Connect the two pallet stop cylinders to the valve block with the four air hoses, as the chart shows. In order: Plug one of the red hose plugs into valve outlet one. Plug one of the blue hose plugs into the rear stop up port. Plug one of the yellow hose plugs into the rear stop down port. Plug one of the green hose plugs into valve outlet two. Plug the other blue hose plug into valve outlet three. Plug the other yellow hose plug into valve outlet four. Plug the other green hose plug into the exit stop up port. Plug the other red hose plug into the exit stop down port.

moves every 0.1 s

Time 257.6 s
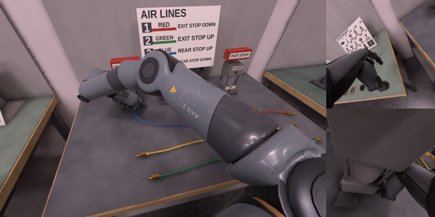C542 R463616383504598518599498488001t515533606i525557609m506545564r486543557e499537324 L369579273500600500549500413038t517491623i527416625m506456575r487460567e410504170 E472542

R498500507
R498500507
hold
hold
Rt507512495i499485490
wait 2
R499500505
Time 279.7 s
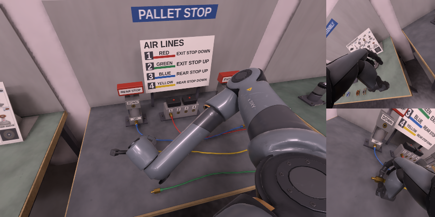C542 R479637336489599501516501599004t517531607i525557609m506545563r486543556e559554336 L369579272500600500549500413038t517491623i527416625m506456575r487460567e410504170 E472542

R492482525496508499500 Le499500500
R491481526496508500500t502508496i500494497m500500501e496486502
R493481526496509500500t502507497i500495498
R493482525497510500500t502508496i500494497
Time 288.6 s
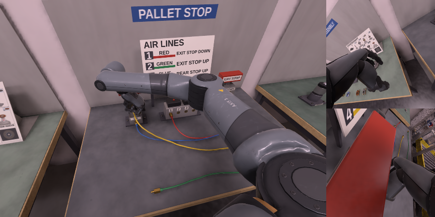C542 R463618377472596495596527492003t517531607i525557609m506545564r486543556e529557336 L369579272500600500549500413038t517491623i527416625m506456575r487460567e410504170 E472542

R501499501500501500500
R500499502
R500500502500501500500
R500500502500501500500
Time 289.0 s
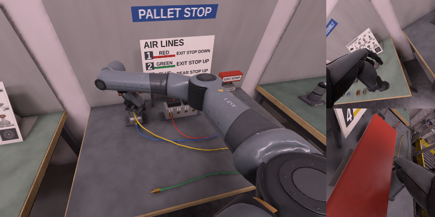C542 R464618378472596496596527491003t517531607i525557609m506545564r486543556e529557336 L369579272500600500549500413038t517491623i527416625m506456575r487460567e410504170 E472542

R499500502
R499500502500501500500
R499500502
R499499503
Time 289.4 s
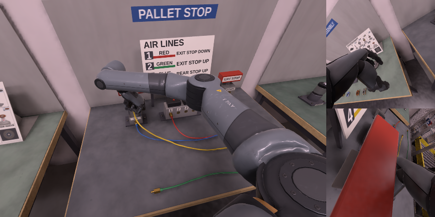C542 R463618379472596496596527490003t517531607i525557609m506545564r486543556e527557336 L369579272500600500549500413038t517491623i527416625m506456575r487460567e410504170 E472542

R500499503
Rt502507497
Rt502509496i499492496
R500500502t502510495i499491495
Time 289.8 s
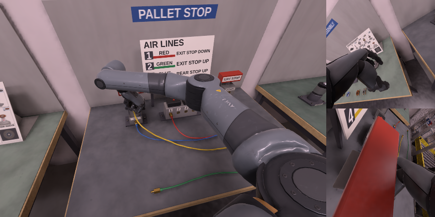C542 R463618379472596496596527490003t517532607i525557609m506545564r486543556e527557336 L369579272500600500549500413038t517491623i527416625m506456575r487460567e410504170 E472542

Rt503511495i499490494
Rt504512494i499488493
Rt504513494i499487492
Ri499487493
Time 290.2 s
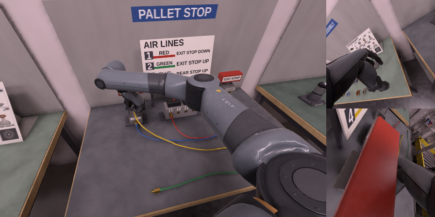C542 R463618379472596496596527490002t516533606i525557608m506545564r486543556e527557336 L369579272500600500549500413038t517491623i527416625m506456575r487460567e410504170 E472542

Rt504514494i499486492
hold
hold
hold
R499499502
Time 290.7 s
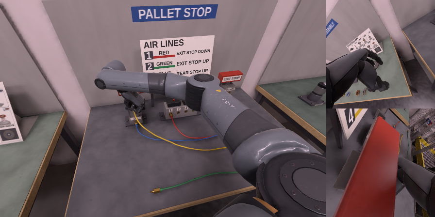C542 R463618379472596496596527490001t516533606i525557609m506545564r486543556e527557336 L369579272500600500549500413038t517491623i527416625m506456575r487460567e410504170 E472542

R499499503
R499499503
R499499504
R498499504
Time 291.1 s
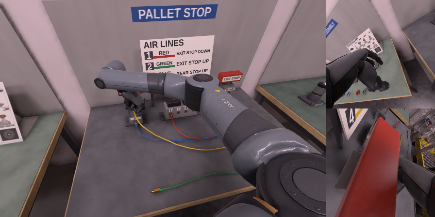C542 R463618380472596496596527490001t516533606i525557609m506545564r486543556e526557336 L369579272500600500549500413038t517491623i527416625m506456575r487460567e410504170 E472542

R498499505
hold
hold
hold
hold
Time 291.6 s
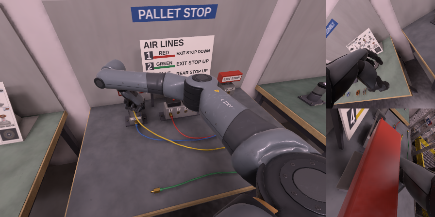C542 R463618381472596496596527490001t516533606i525557609m506545564r486543556e525557336 L369579273500600500549500413038t517491623i527416625m506456575r487460567e410504170 E472542

hold
R499499504501499500500
R499499504502497500500
R499500504502495500500e502495501
R499500504502495501500
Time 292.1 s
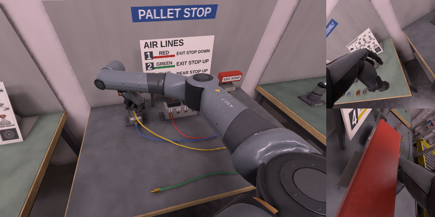C542 R463618381473596497596527494001t516533606i525557609m506545564r486543556e526557336 L369579273500600500549500413038t517491623i527416625m506456575r487460567e410504170 E472542

R499500505502496501500
R499500505501496500500
R499500505501497500500
R499499506
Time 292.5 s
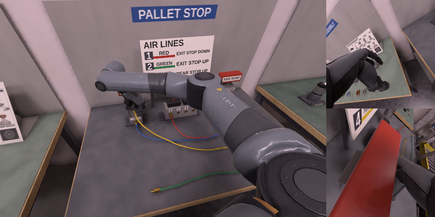C542 R463618381472596497596528500001t516534606i525557609m506545564r486543556e528556337 L369579273500600500549500413038t517491623i527416625m506456575r487460567e410504170 E472542

hold
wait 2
Rt507513494i499485491
hold
hold
